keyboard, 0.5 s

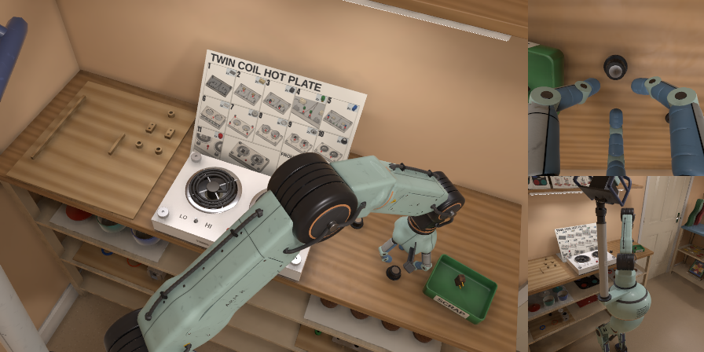R 369 974 501, 0 100 0, -64 0 77, 43, tips 0 -30 146, 25 15 147, -25 15 147. Base. Camera 1030, 4 80 60, 100 -5 0

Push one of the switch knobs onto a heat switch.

> a5 f21 s14
